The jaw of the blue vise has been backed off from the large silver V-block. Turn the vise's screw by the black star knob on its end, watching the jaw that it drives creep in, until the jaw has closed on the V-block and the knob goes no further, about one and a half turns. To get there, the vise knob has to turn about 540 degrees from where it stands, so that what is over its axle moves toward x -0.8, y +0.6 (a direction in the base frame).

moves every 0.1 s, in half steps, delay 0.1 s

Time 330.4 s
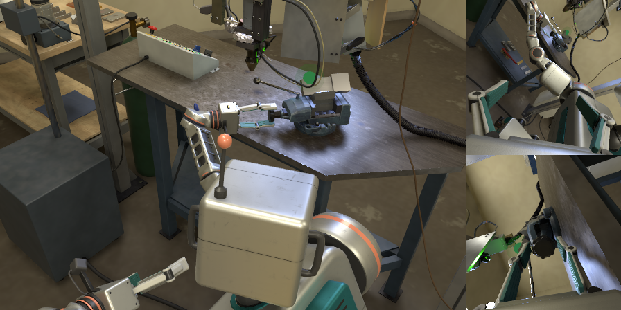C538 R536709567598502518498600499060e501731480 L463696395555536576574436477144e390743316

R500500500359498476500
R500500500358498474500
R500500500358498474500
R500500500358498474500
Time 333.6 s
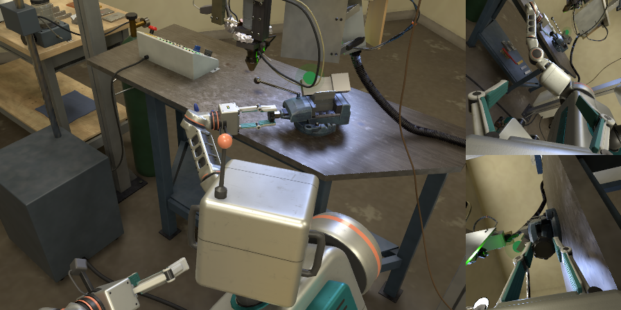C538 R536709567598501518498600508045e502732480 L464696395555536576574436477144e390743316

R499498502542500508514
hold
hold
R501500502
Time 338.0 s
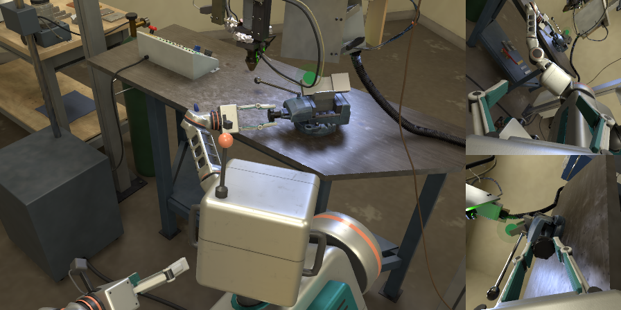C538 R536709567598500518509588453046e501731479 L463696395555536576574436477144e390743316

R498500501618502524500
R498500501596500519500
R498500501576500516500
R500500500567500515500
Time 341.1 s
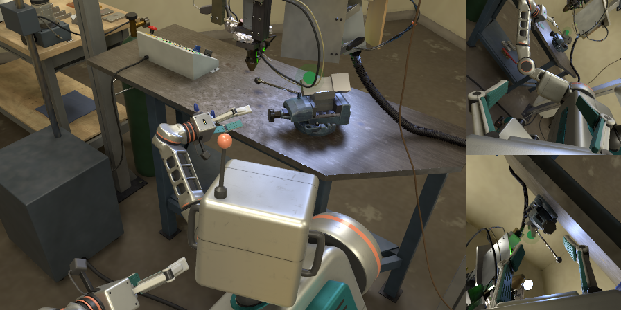C538 R511702553588502548474586544090e491742458 L463697395555536576574436477144e390743316

hold
hold
hold
hold
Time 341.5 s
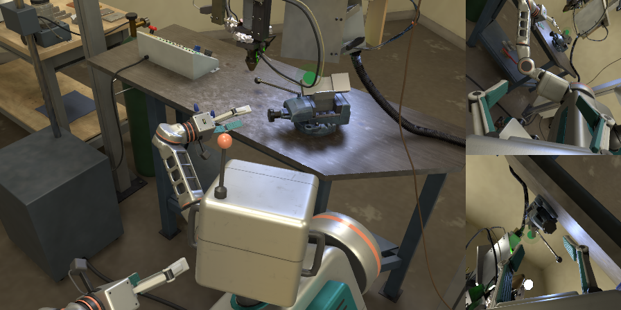C538 R511702553588502547475586544090e491742458 L463696395555536576574436477144e390743316

hold
hold
hold
hold
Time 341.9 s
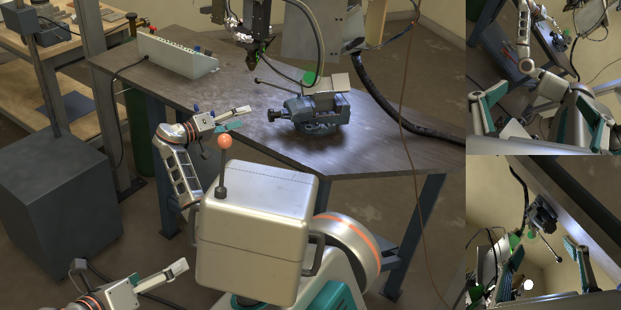C538 R511702553588502547475586544090e491742458 L463696395555536576574436477144e390743316

done
